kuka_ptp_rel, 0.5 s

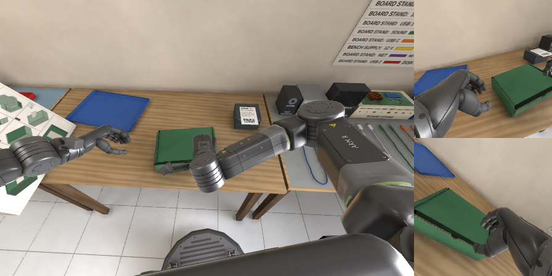R joints 73 23 -105 124 13 -101 109, 402 -38 898, 29 -2 -96, 95 -8 29, 44, tips 15 16 125, 21 77 126, 4 74 125, -13 76 122, -27 76 109. L joints 88 74 -112 117 56 -16 63, 444 216 939, 5 -52 -85, -98 15 -15, 26, tips 15 -26 125, 21 -67 125, 4 -67 125, -13 -68 121, -28 -70 109. Torso joints 329. Base. Head -9 51. Camera 75 -10 1413, 60 -10 -79, -16 -99 0

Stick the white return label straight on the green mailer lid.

R: PTP_REL {A1 1.91, A2 16.47, A3 -10.19, A4 3.91, A5 -21.17, A6 4.03, A7 3.78}
R: GRIP(29.1)
R: SET_thumb({thumb_x 0.0, thumb_y 4.6, thumb_z -1.0})
R: SET_index({index_x 0.0, index_y -5.0, index_z -0.5})
R: SET_middle({middle_x 0.0, middle_y -2.8, middle_z -0.6})
R: SET_ring({ring_x 0.0, ring_y -1.7, ring_z 0.1})
L: PTP_REL {A1 -0.14, A2 0.01, A3 -0.10, A4 -0.16, A5 0.04, A6 0.26, A7 -0.13}
SET_torso({t1 0.8})
